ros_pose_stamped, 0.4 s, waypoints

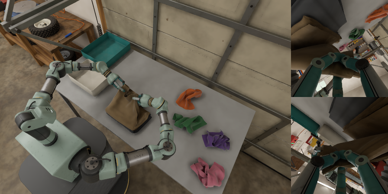R 561 -61 970, 3 87 -49, -99 -4 -13, 1, tips 0 -5 148, 6 2 147, -9 11 147. L 574 63 970, 1 -87 -50, 99 -7 13, 1, tips 0 5 147, 6 1 147, -7 -11 149. Base. Camera 66 -499 1959, 46 33 -83, 58 -82 0
right_pose: {position: {x: 0.5607, y: -0.0606, z: 0.9701}, orientation: {x: -0.644, y: 0.576, z: 0.322, w: 0.386}}
right_gripper: {position: 0.0010}
right_thumb: {thumb_x: 0.0000, thumb_y: -0.0046, thumb_z: 0.1475}
right_index: {index_x: 0.0060, index_y: 0.0021, index_z: 0.1474}
right_middle: {middle_x: -0.0094, middle_y: 0.0111, middle_z: 0.1472}
left_pose: {position: {x: 0.5744, y: 0.0626, z: 0.9695}, orientation: {x: 0.653, y: 0.567, z: -0.327, w: 0.381}}
left_gripper: {position: 0.0005}
left_thumb: {thumb_x: 0.0000, thumb_y: 0.0053, thumb_z: 0.1473}
left_index: {index_x: 0.0063, index_y: 0.0012, index_z: 0.1467}
left_middle: {middle_x: -0.0070, middle_y: -0.0111, middle_z: 0.1492}
base: {forward: 0.0000, left: 0.0000, turn_left: 0.000}

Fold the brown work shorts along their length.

right_pose: {position: {x: 0.5775, y: -0.0607, z: 0.9371}, orientation: {x: -0.589, y: 0.678, z: 0.324, w: 0.297}}
right_gripper: {position: 0.0000}
right_thumb: {thumb_x: 0.0000, thumb_y: 0.0083, thumb_z: 0.1403}
right_index: {index_x: -0.0087, index_y: -0.0054, index_z: 0.1377}
right_middle: {middle_x: 0.0029, middle_y: -0.0017, middle_z: 0.1387}
left_pose: {position: {x: 0.5937, y: 0.0634, z: 0.9354}, orientation: {x: 0.601, y: 0.667, z: -0.328, w: 0.294}}
left_gripper: {position: 0.0019}
left_thumb: {thumb_x: 0.0000, thumb_y: -0.0068, thumb_z: 0.1408}
left_index: {index_x: -0.0093, index_y: 0.0054, index_z: 0.1378}
left_middle: {middle_x: 0.0087, middle_y: 0.0049, middle_z: 0.1379}
